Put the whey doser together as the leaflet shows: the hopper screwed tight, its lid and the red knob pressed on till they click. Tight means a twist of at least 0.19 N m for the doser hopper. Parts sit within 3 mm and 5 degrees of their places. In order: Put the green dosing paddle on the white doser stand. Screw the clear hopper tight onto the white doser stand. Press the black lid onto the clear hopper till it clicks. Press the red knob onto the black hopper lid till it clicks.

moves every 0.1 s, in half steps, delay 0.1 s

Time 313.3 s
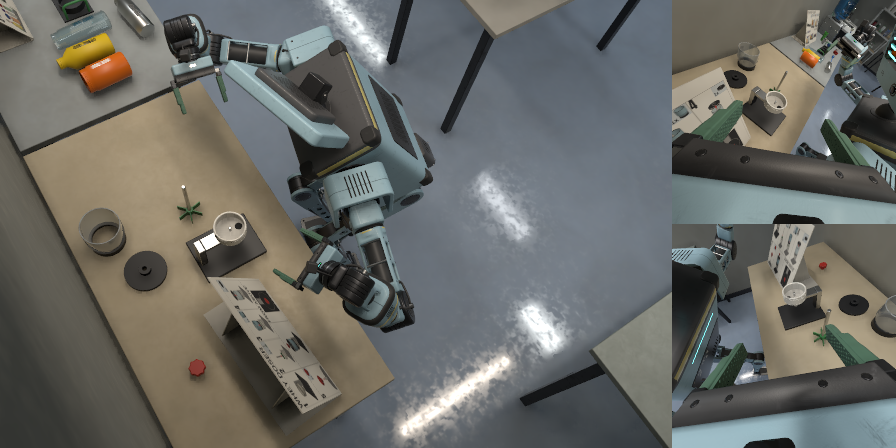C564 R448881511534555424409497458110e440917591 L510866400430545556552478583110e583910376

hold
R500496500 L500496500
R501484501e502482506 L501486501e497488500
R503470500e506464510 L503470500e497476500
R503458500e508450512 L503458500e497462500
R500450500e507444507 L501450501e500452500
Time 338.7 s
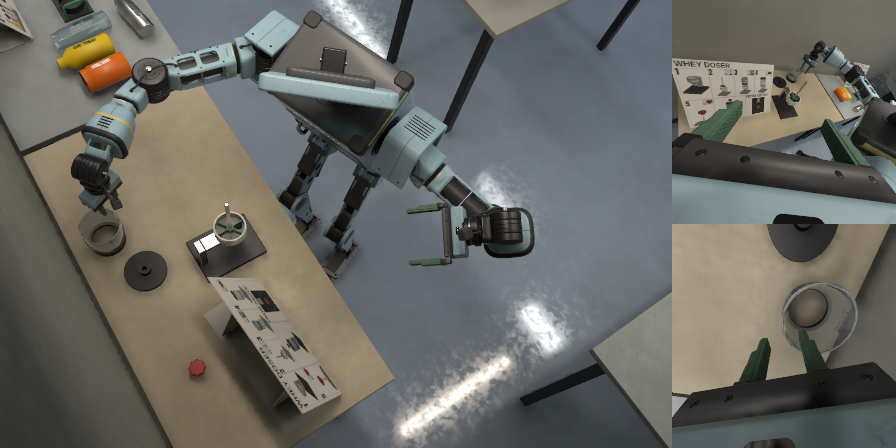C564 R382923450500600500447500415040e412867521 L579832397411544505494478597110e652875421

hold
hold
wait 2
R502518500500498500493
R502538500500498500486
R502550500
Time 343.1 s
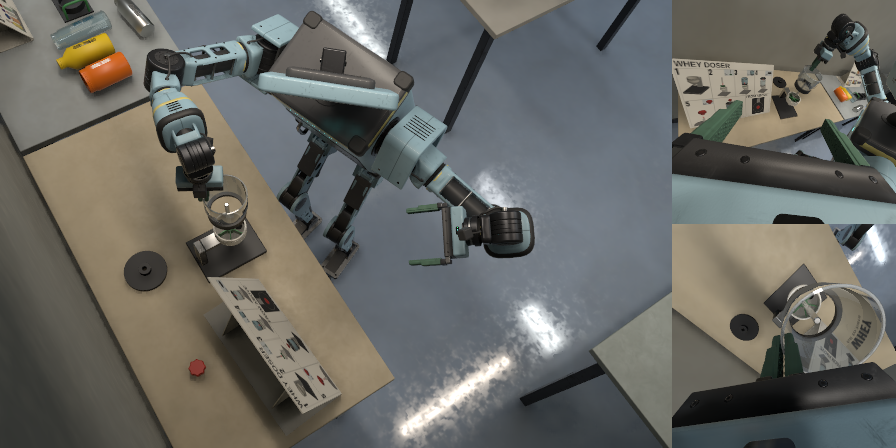C564 R454878437499600500600501508005e426839507 L579832397411544505494478597110e652875421

R500576502
R502556500
R502538500500500498500
R500518500
R500506500
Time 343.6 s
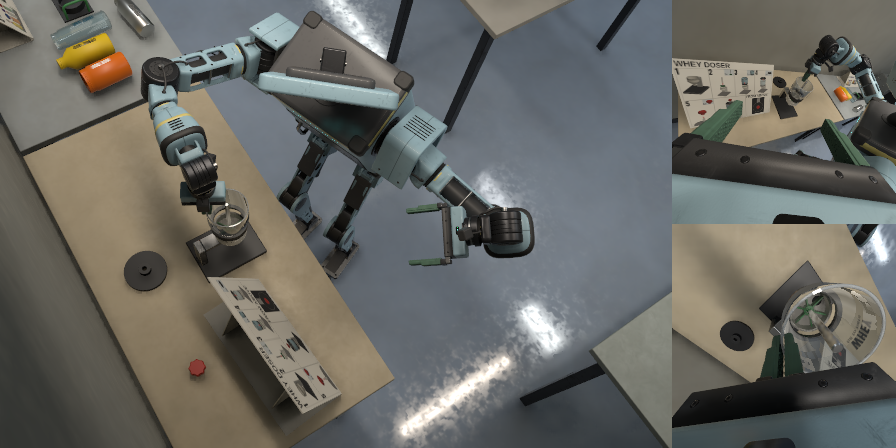C564 R454896438499600500600501508005e422848507 L579832397411544505494478597110e652875421

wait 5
R500500500
R500504500
R500508500
R500510500
R500510500
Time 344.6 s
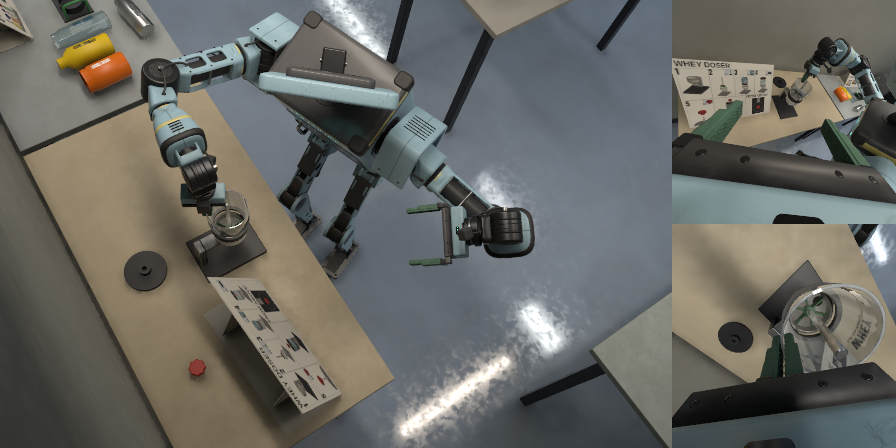C564 R454898438500600500600500508005e422849507 L579832397411544505494478597110e652875421

R500510500
R500510500
R500510500
R500510500
R502510500
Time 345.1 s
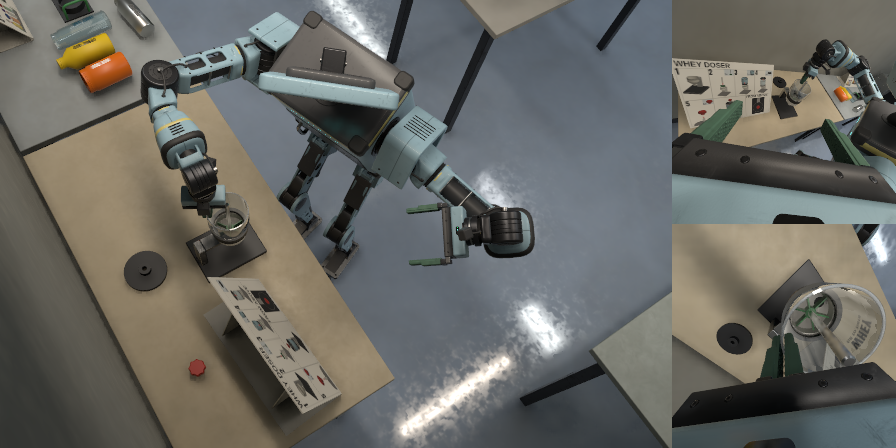C564 R454901437500600500600500508005e421851507 L579832397411544505494478597110e652876421

R500506500
hold
R500506500
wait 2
R501506508500518500500
R502504518502540500500
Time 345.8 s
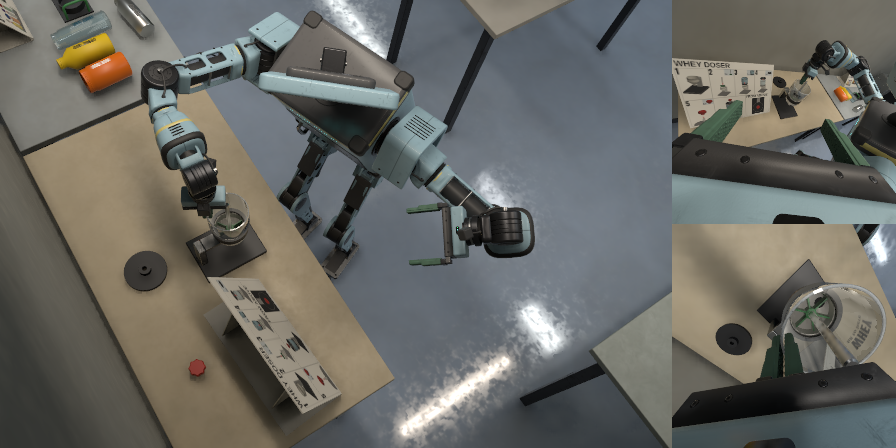C564 R454902438500600500600500503005e421851507 L579832397411544505494478597110e652876421

R505504530502562500500e488490521
R510504537502580500500e491482527
R518504538502588500500
R524504534500588500500
R530504531500586500500
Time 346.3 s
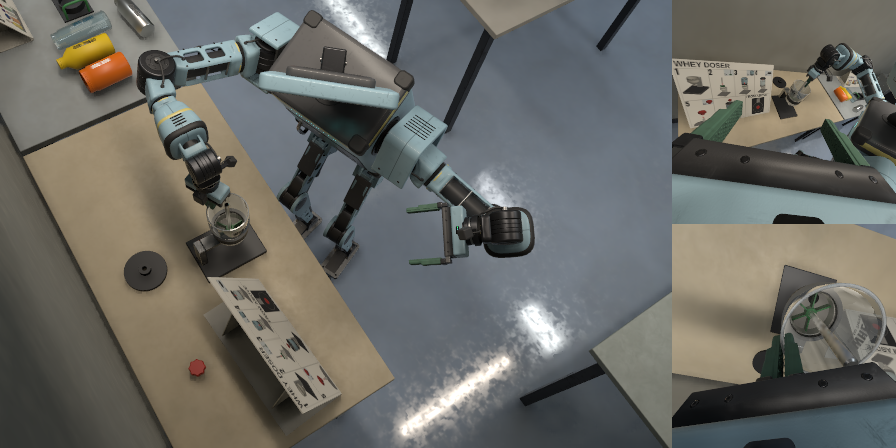C564 R456902446500600500583500444005e419848513 L579832398411544505494478597110e652876421

R533504527500588500500e503480508
R538504518500588500500e508478499
R541504512500588500500e513478491
R543504505500588500500e516480484
R544504499500588500500e520480480
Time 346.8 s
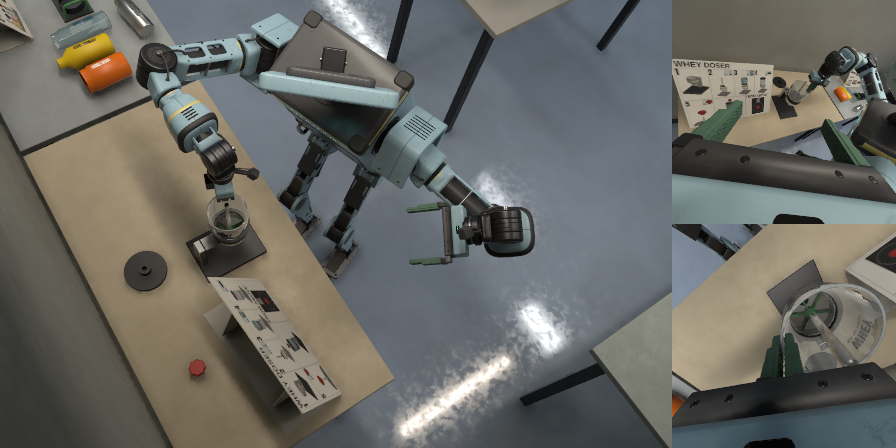C564 R466902452500600500516500401005e420843514 L579831398411544505494478597110e652875421

R543504491500588500500e526474477
R541504486500588500500
R538504478500588500500
R533502472500588500500
R529502467500588500500e535480468
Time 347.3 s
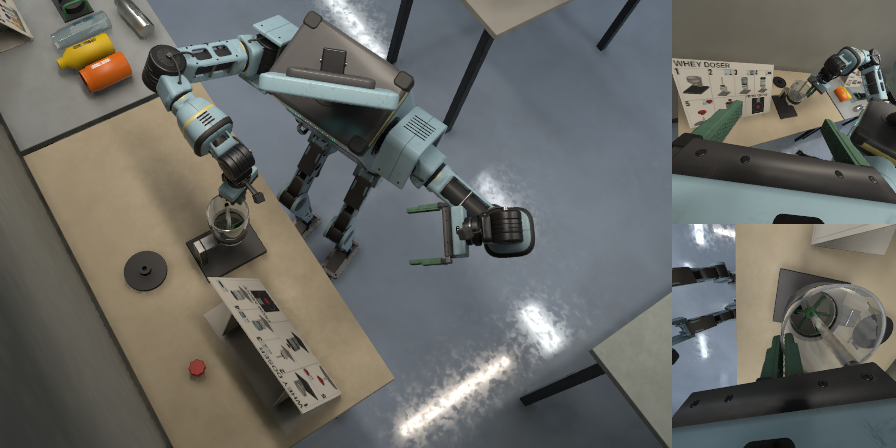C564 R477902449500600500432501427005e428836506 L579832398411544505494478597110e652875421

R524504463500586500500e537478470
R518504460500588500500e537482470
R509504457500588500500e535488470
R503504457500588500500e533486474
R497504456500586500500
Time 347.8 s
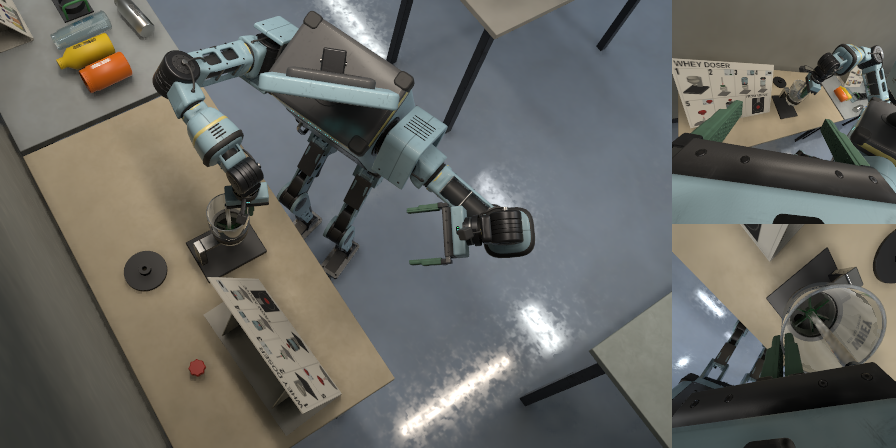C564 R482902440501600500400501492005e435832501 L579832397411544505494478597110e652875421

R489504457500586502500
R484504460500588502500
R476504462500586500500
R472504467500588500500
R467504473500588500500e519490492
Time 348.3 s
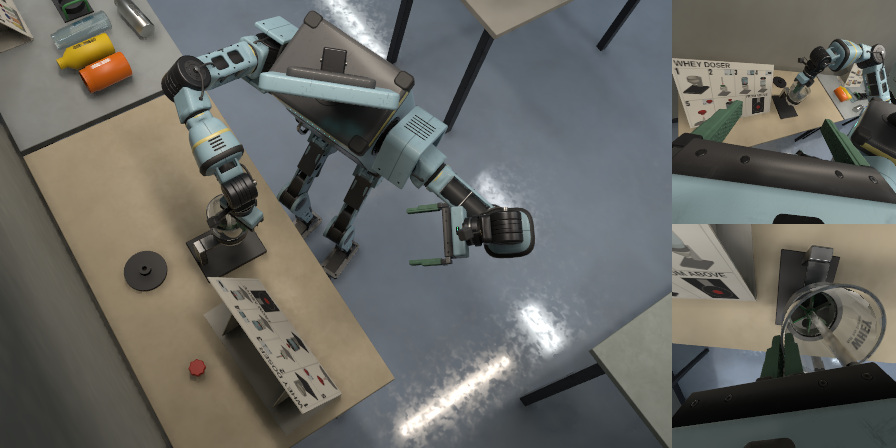C564 R478903429501600500426500567005e442830496 L579832397411544505494478597110e652876421

R463504478500586500500
R460504486502586502500
R459504490502588502500
R458504499500588502500e492498505
R458504505500588502500e481504512
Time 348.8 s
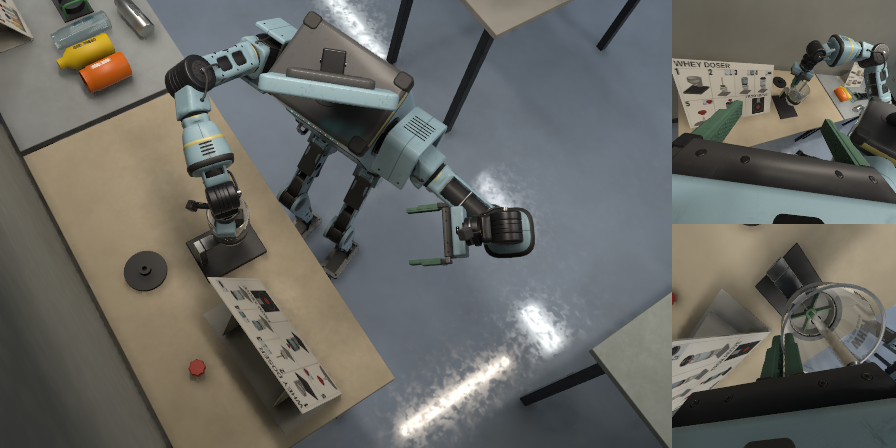C564 R468903425501600500498500600005e445827495 L579832397411544505494478597110e652875421

R459504513502588502500e475508515
R462504518502588500500e480500518
R466504524502584500500
R473504525502578500500
R480504522502562500500
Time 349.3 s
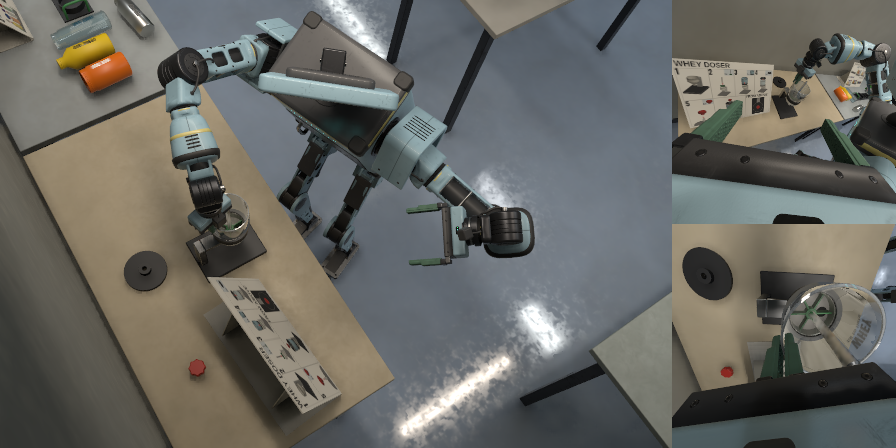C564 R458903429500600500571500571005e440827500 L579832397411544505494478597110e652876421

R488504517502544500500
R495504509502522500500
R498504504
hold
R500504500
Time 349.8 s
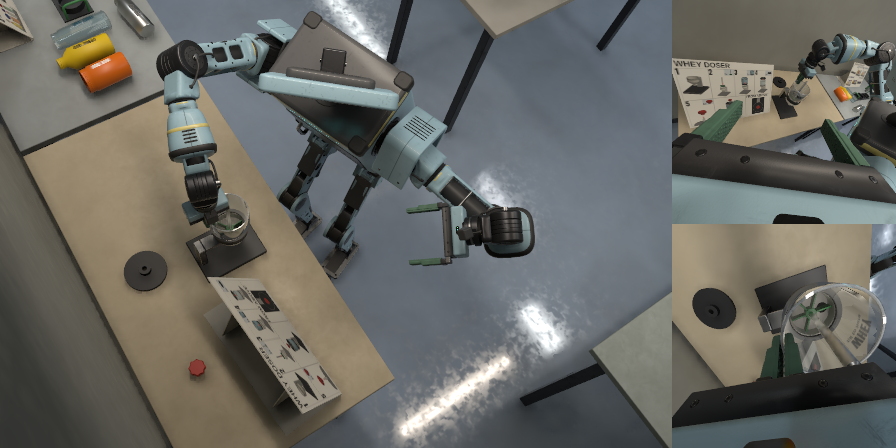C564 R456903432500600500587500549005e440824503 L579832397411544505494478597110e652875421

R500500500500500500500
hold
hold
hold
R500500500500500500514
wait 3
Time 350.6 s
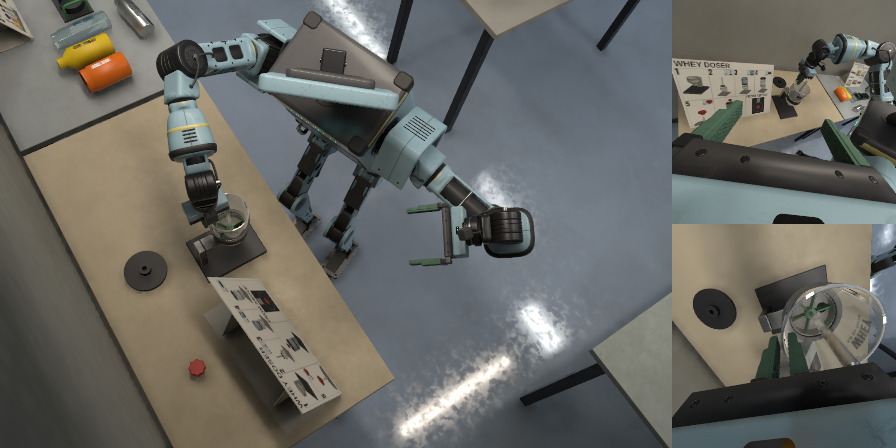C564 R456903432500600500588500548019e440823503 L579832397411544505494478597110e652875421

R500500498500498500500
R505502491500478502500
R512502485500454502500
R523502475500428502500
R533502470500408500500
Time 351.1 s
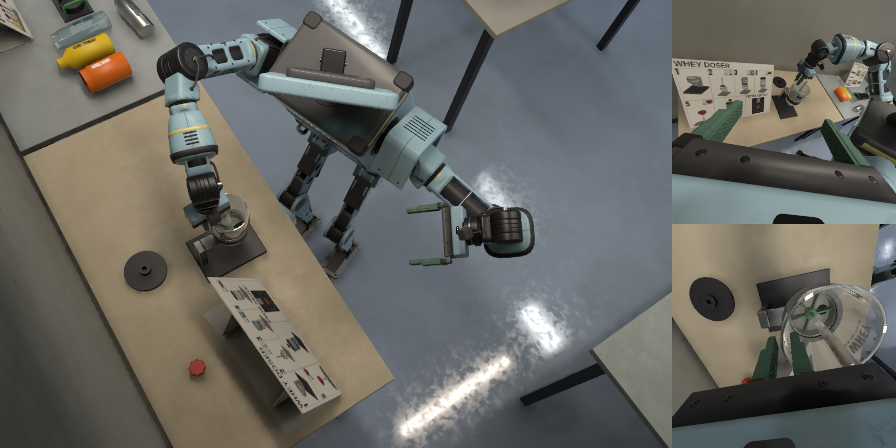C564 R457903430500600500578500562019e440825502 L579832397411544505494478597110e652875421

R544502477502396500500
R547500485500394500500
R550500495500394500500
R551500505500394500500
R550500515500392500500e499510494
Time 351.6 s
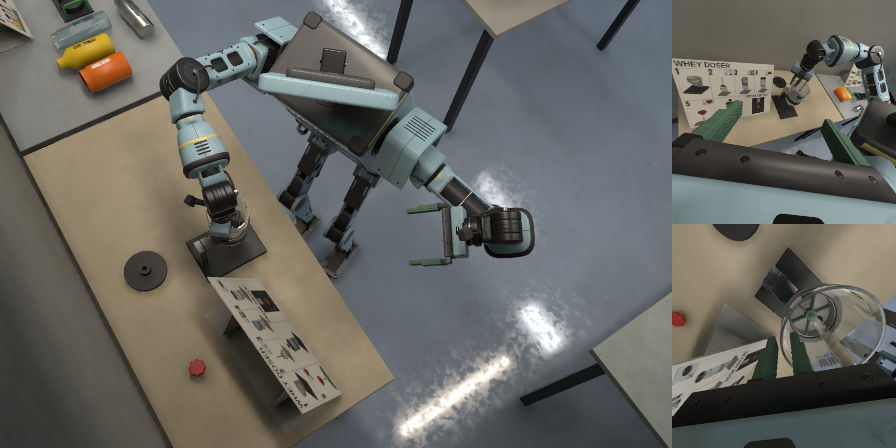C564 R468903425499600500497500600019e441832495 L579832397411544505494478597110e652875421

R545500523500392500500e496504500
R537500530500396500500
R530500535500400500500
R522502532502418500500
R513500525502442500482
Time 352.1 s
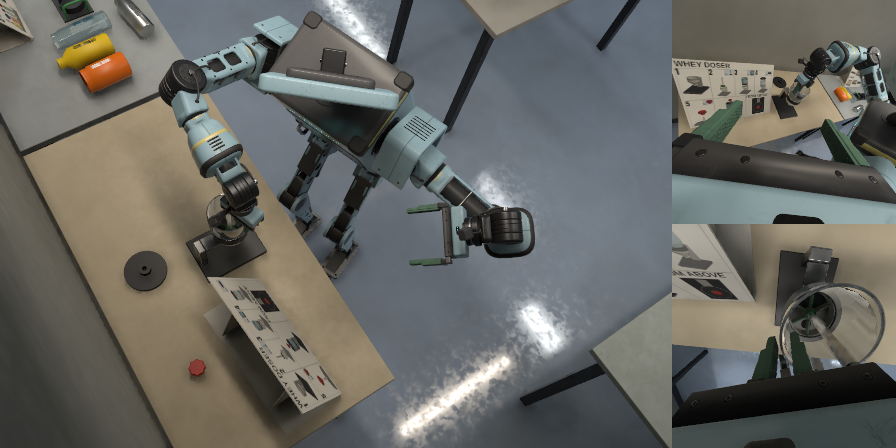C564 R480903432499600500411500546019e438835496 L579832397411544505494478597110e652875421

R505500513500470500500
R502500504500490500500
hold
hold
hold
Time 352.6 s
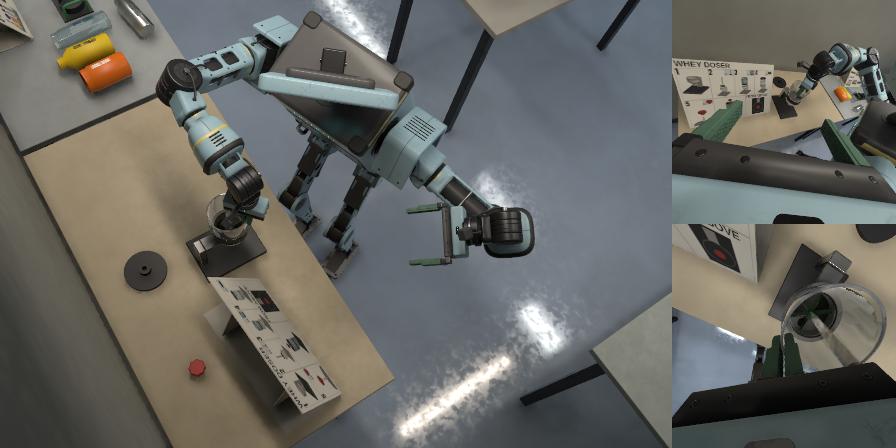C564 R481903435499600500404500527005e437835497 L579832397411544505494478597110e652875421

R497502492502516500500
R492502483500536498500
R487502473500556498500
R481502470502572498500e517492490
R474502469500580500500
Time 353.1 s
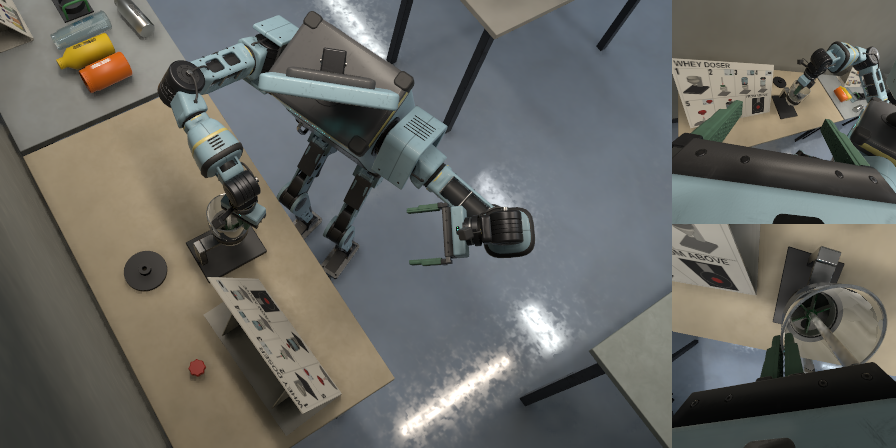C564 R479903431500600500417500556005e438835495 L579832397411544505494478597110e652875421

R471502473500580500500
R465502478500580500500
R464502482500580500500
R462502488500578500500
R463502494500576500500
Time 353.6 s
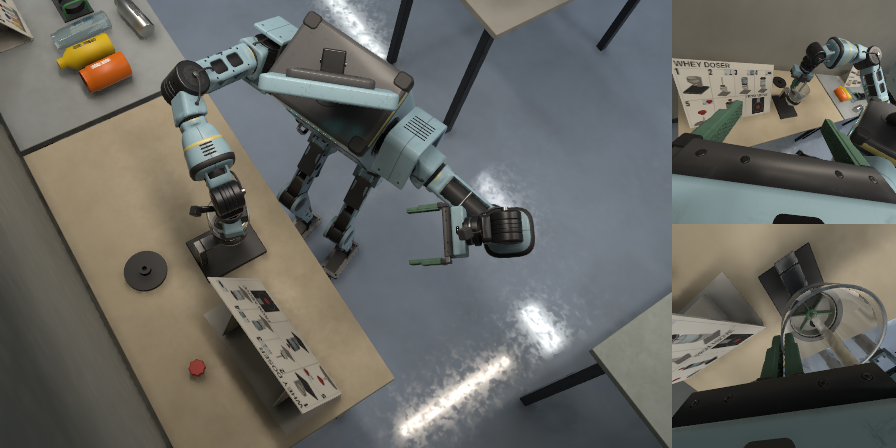C564 R471903425500600500479500598005e441833494 L579832398411544505494478597110e652875421

R468502499500566500500
R472502501500552500500
R476502503500544500500
R480502504500540500500e501486510
R482502504500536500500
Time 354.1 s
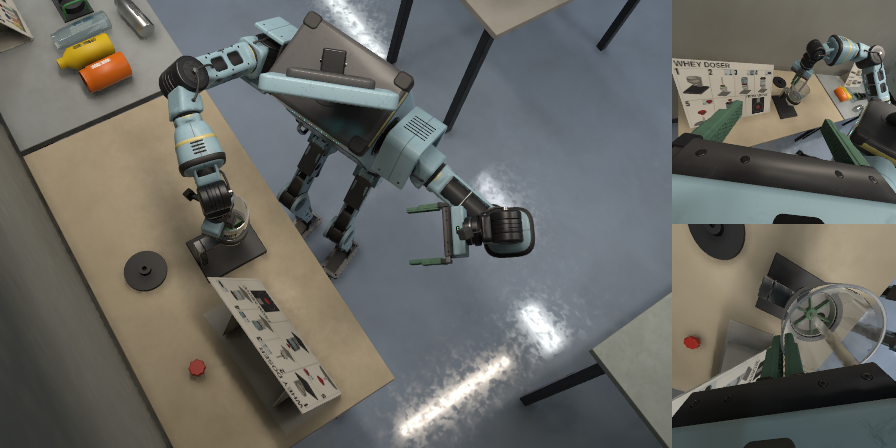C564 R463903425500600500532500595005e440831496 L579832398411544505494478597110e652875421

R484502504500532500500
R484502504500528500500
R486502504500526500500
R486502504500524500500
R488502503500520500500
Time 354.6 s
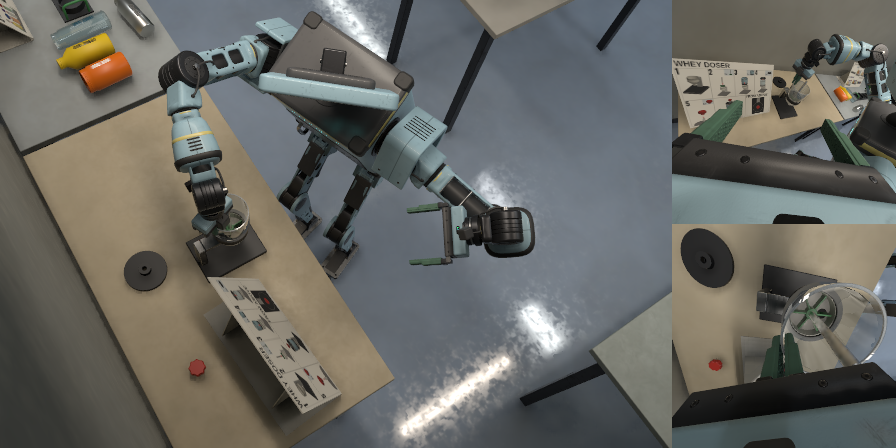C564 R460903427500600500557500582005e440828498 L579832398411544505494478597110e652875421

R490502503500516500500
R492502503500512500500
hold
hold
R496502498500502500500
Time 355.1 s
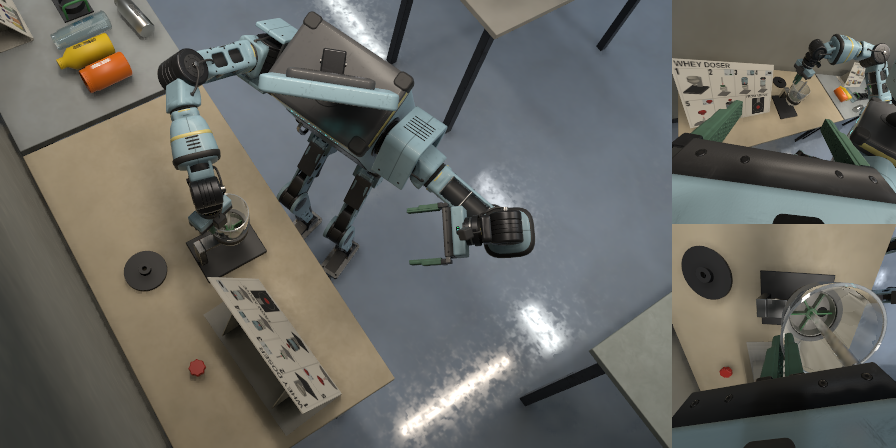C564 R459903428500600500565500576005e440827500 L579832397411544505494478597110e652875421

hold
hold
R500500500500500500500
hold
hold
hold
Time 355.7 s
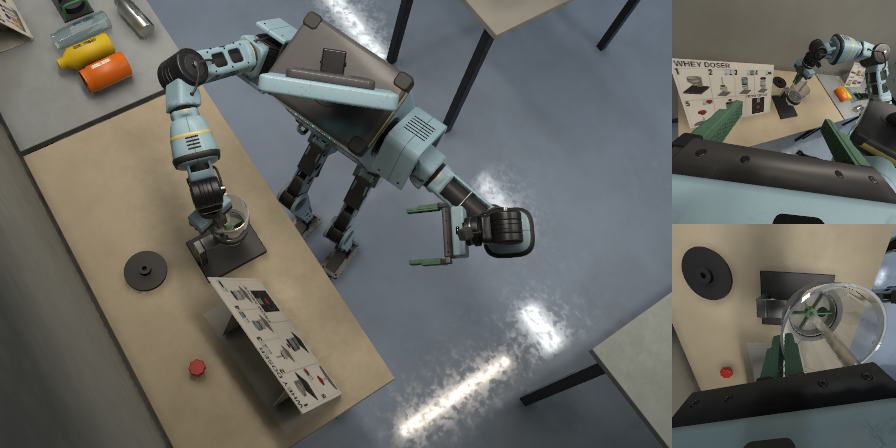C564 R459903428500600500565500576005e440827500 L579832397411544505494478597110e652875421

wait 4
R500500500500500500517
hold
hold
hold
R500494500
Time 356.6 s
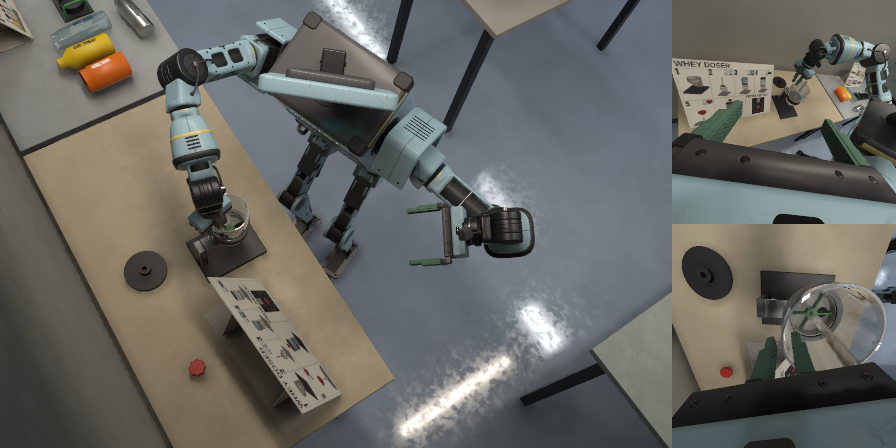C564 R459903428500600500565500576022e440827500 L579832397411544505494478597110e652875421

R496474500
R486454504502492504508
R461444512507474511500
R436448519510454517509e484500516
R421470517511442523500e477510513
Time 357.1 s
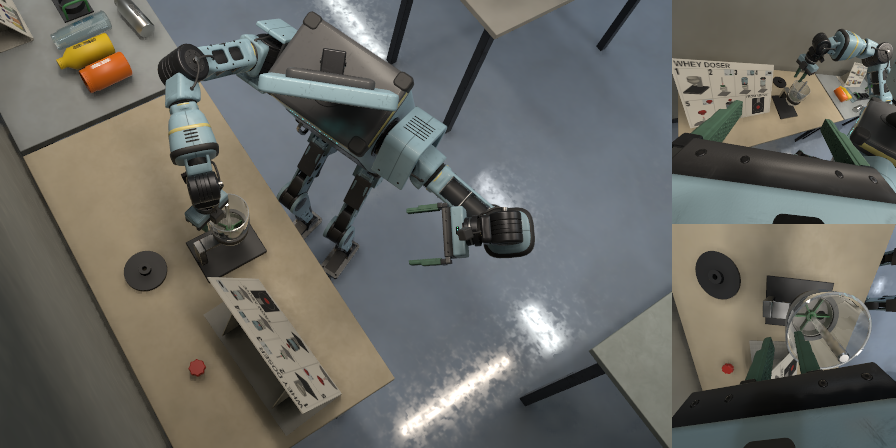C564 R455895429496600502558501581030e440825502 L579832397411544505494478597110e652875421

R414498507511434529509
R417522493509432531500
R422542482505432532511
R427562472499430532500
R430576465495430531508
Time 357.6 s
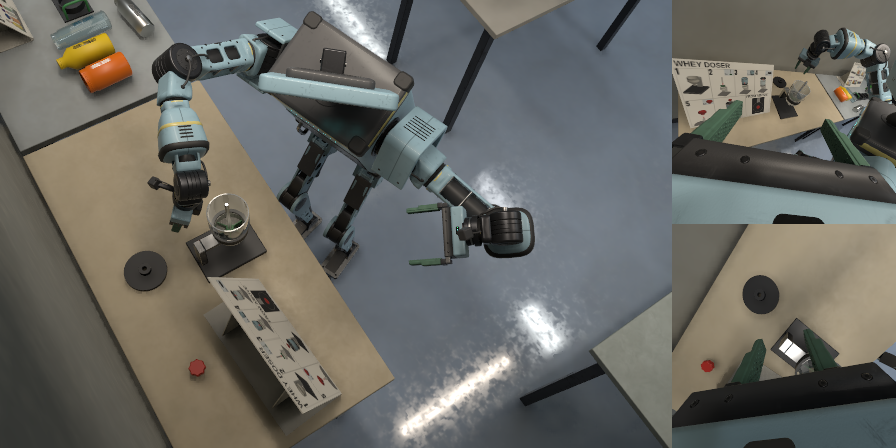C564 R433896429470595500502501600058e435828503 L579832397411544505494478597110e652876421

R431590461491430531500e458556507
R435596459487432530500e449568516
R442602464485434526500e442584524
R449598471482438522500e442586537
R458588480482446518500e446588542 Le500498500
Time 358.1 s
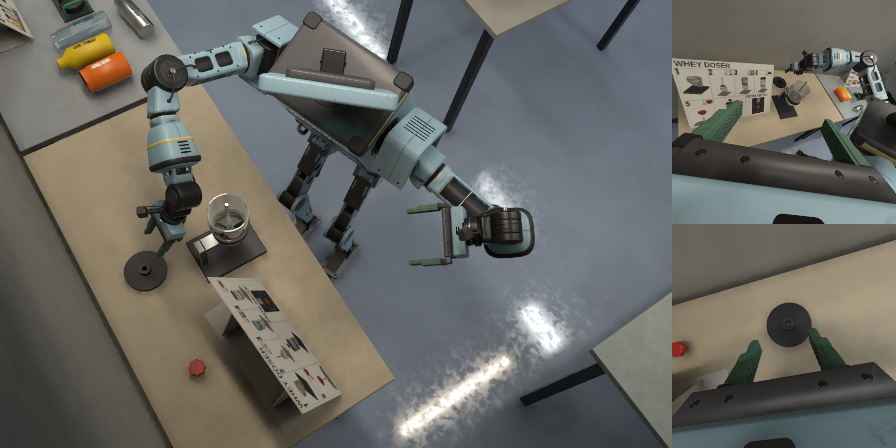C564 R415919419455583468443500582066e424844506 L579832397411544505494478597110e652875421

R466568486483454514500e460572539
R475554491487464509500
R481540494491474507500
R490522497494486503500
hold
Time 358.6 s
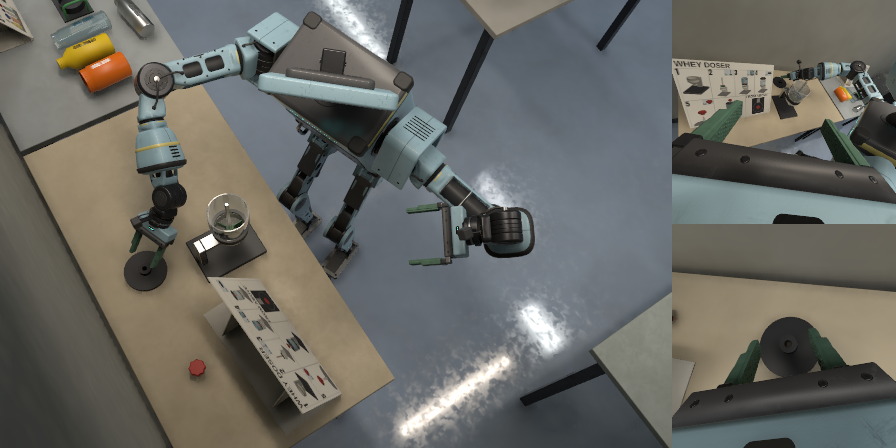C564 R406936416462573443416499554066e415860515 L579832397411544505494478597110e652875421

hold
R502502500
hold
hold
hold
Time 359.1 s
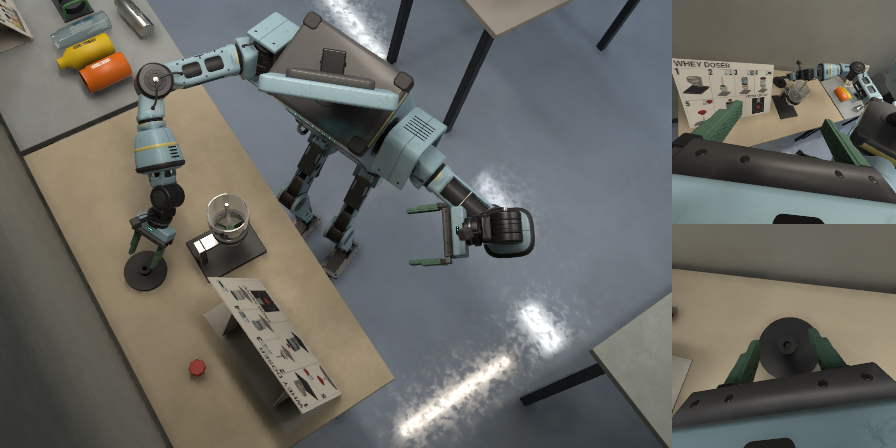C564 R406937416463572441415500553066e415861515 L579832397411544505494478597110e652875421

R497520494500500500495
R495542489500502500489
R495556487e510536477
R497554488500500500497e510534479
R497544494e507530487
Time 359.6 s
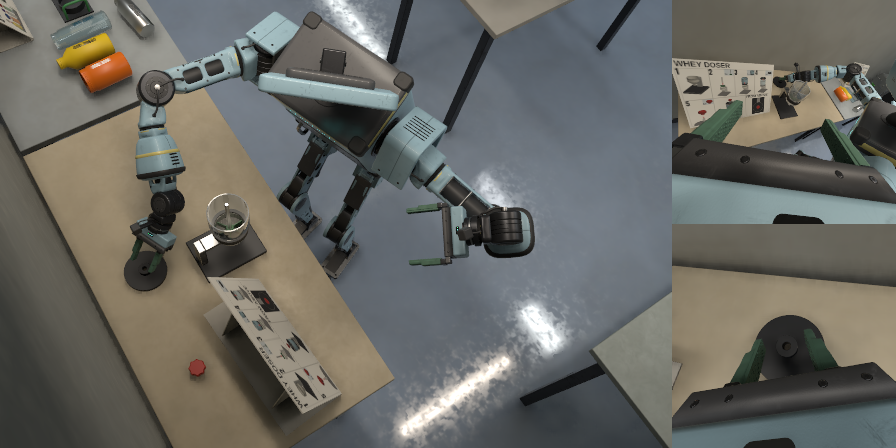C564 R405946413463572441415500553052e416868511 L579832397411545505494478597110e652875421

R500532498e504522496
R500514500e502510498
R500506502e500504500
hold
R500500500500500500470
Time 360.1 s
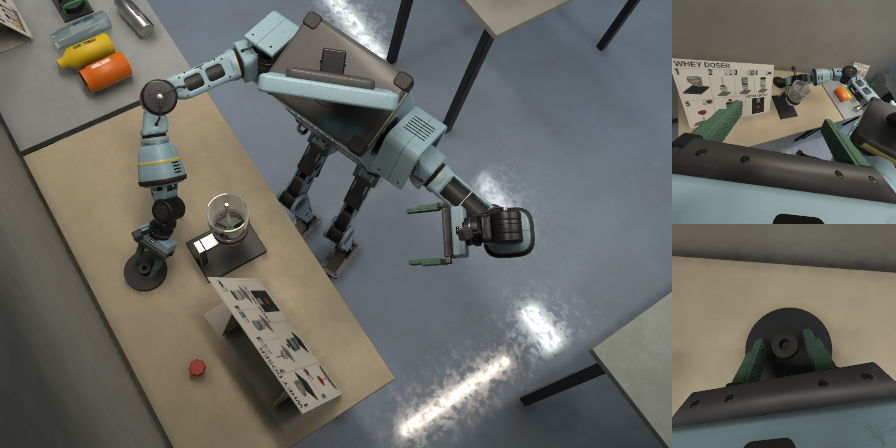C564 R405952413463572441415500553052e417871510 L579832397411544505494478597110e652875421

R500500500
hold
hold
hold
hold
R502474500
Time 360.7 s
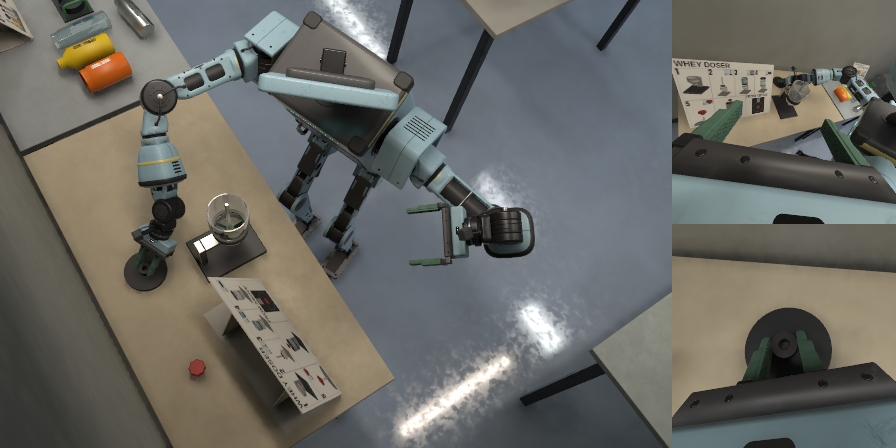C564 R405952413463572441415500553035e417871510 L579832397411544505494478597110e652875421

R506444501
R516410502498496500500e492436521
R529394507500494500500e494426523
R541384512500492500500e497420528
R554382514500490500500e501420532 Le500498500
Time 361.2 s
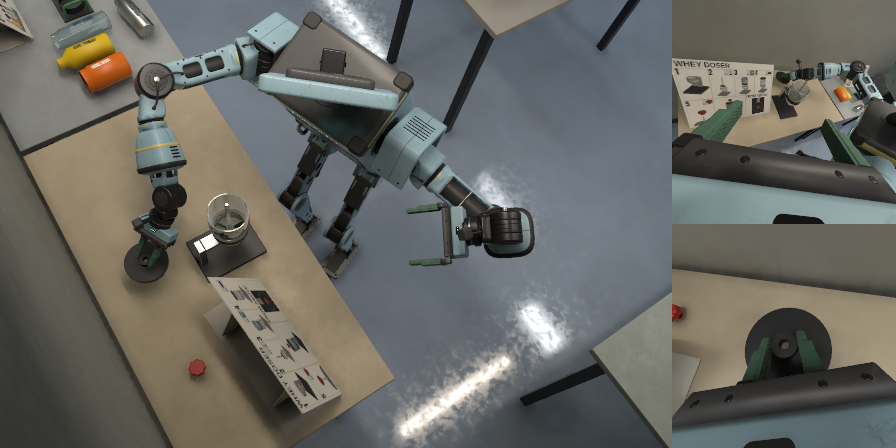C564 R410932414465572440414500550035e415860514 L579832397411544505494478597110e652875421

R558382520500488500500e504422536
R561384526502488500500e506428538
R566384529502488498500e510430539
R568390533502490498500e512436539
R574396536500488500500e510448539
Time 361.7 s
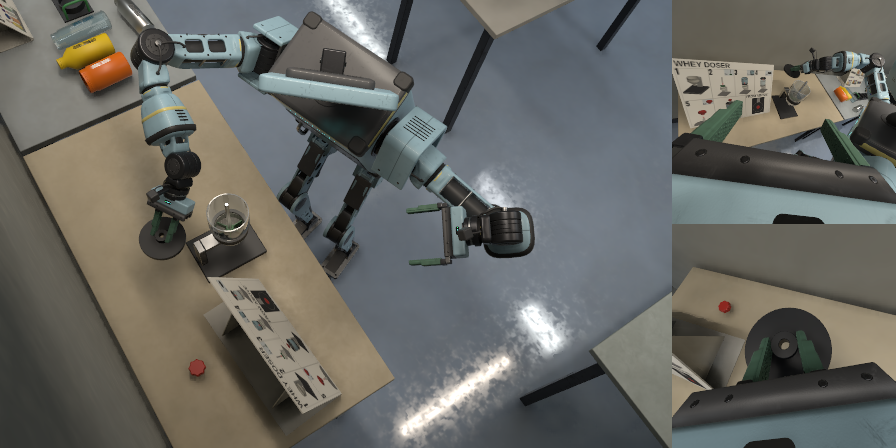C564 R426901421472572437409500541035e416840524 L579832397411544505494478597110e652875421

R580400535500488500500e506466534
R587412539500488500500
R595420540500486500500e506480517
R601440539500486500500e507484505
R600462533502486498500e505496489
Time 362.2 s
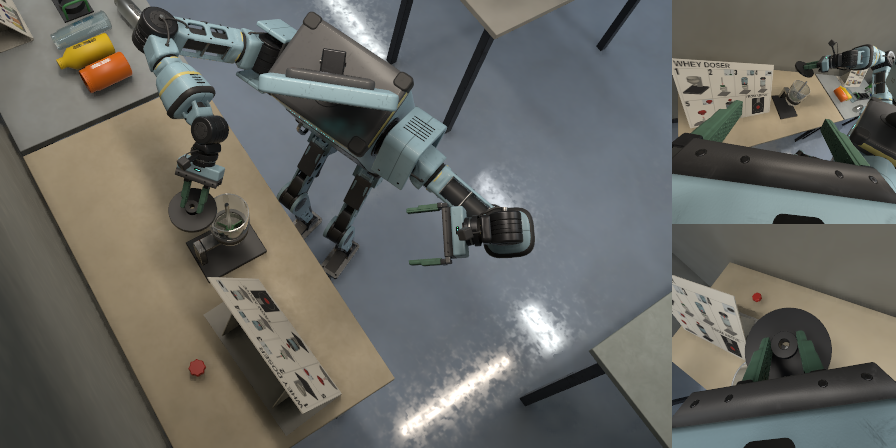C564 R449877431479572433405500530035e419830532 L579832397411544505494478597110e652875421

R589488524500486500500e506500479
R572514516500490500500
R545526507500494500500
R520528502
R506518501500498498500
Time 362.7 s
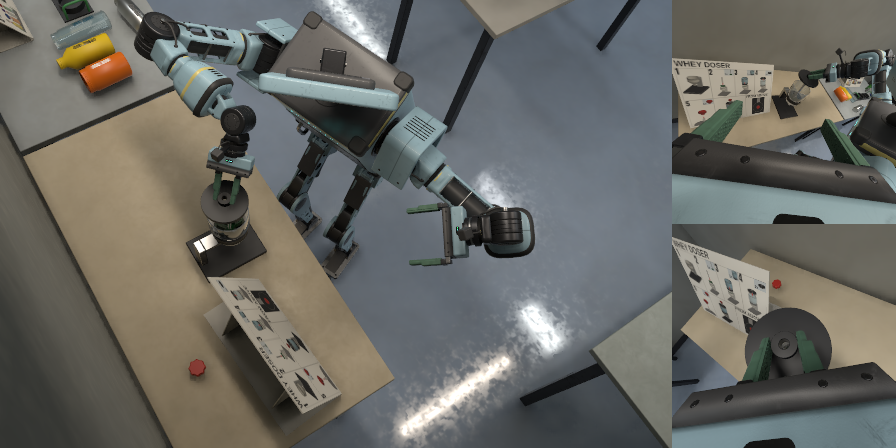C564 R467877436484572432402500522035e420829527 L579832397411544505494478597110e652875421

hold
hold
hold
R500500498
hold
hold
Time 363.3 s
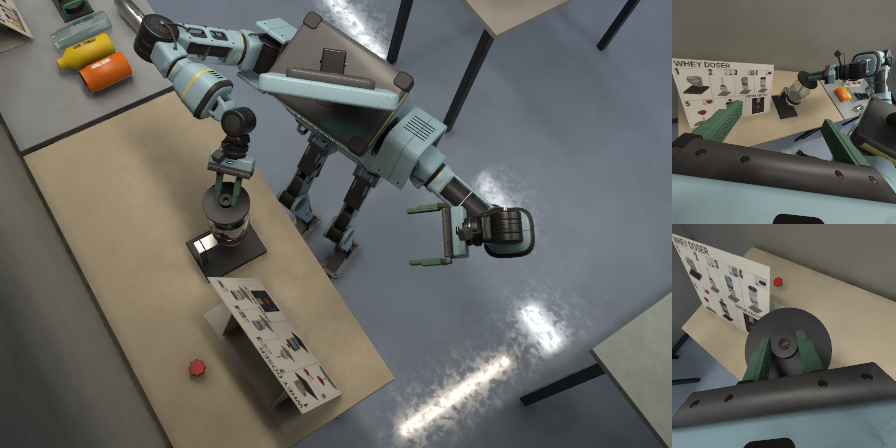C564 R468879436485572432402500521035e420830527 L579832397411544505494478597110e652875421

hold
R500506502
R500514502
R500522502
R500526502502500502500
R500534502
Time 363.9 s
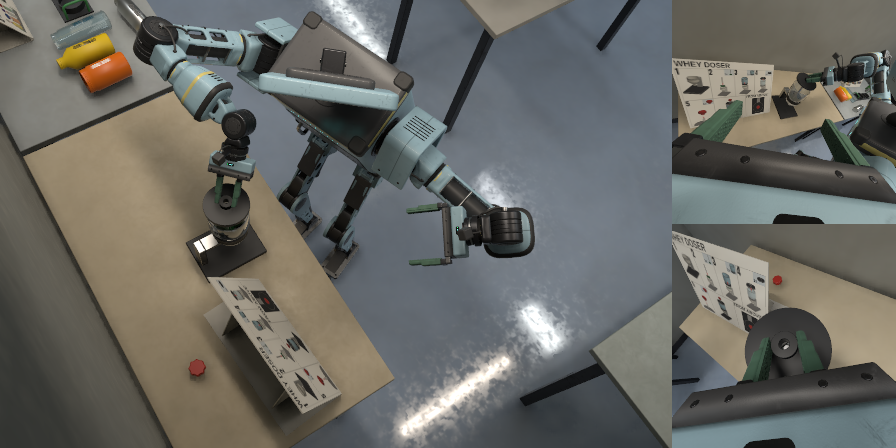C564 R468883437485572432402500521035e419832525 L579832397411544505494478597110e652875421

R500538500500500500500e497510492
R500534500e495512494
R500524502e497510494
R500514502
hold
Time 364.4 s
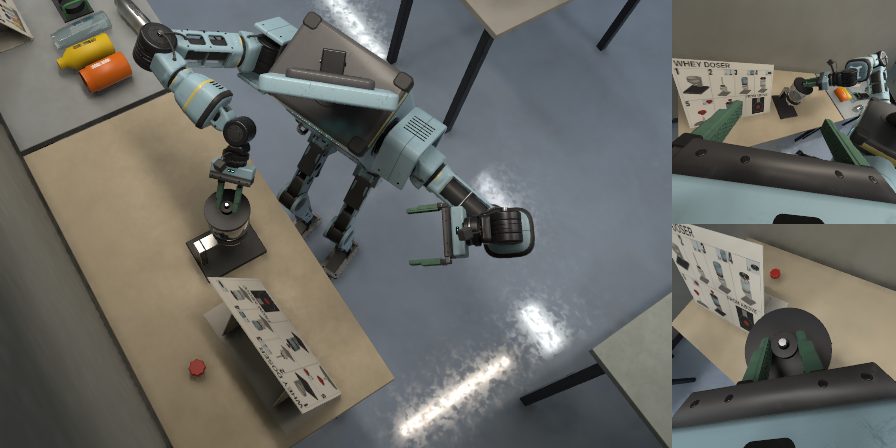C564 R468891437485572432402500521035e419835524 L579832397411544505494478597110e652875421

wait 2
R500502498
R500506498
R500510498500498500500
R500510500
R500510500
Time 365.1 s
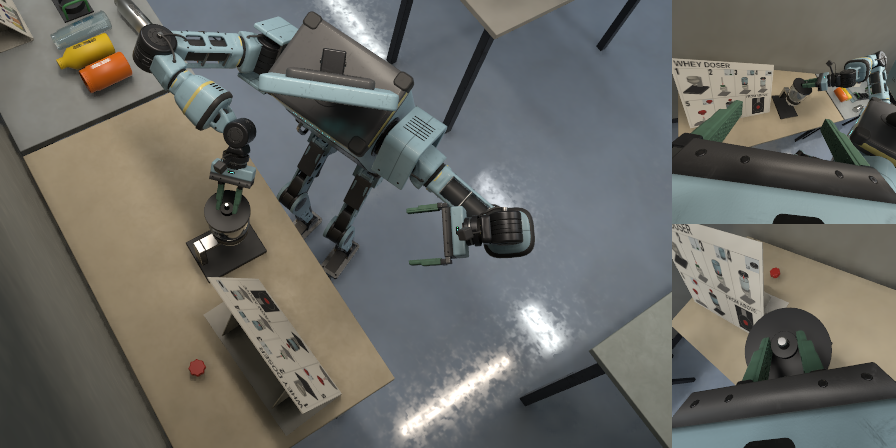C564 R468892436485572432402500521035e418836523 L579832397411544505494478597110e652875421

R500510500
R500510500
R500510500
R500514500
R500518498
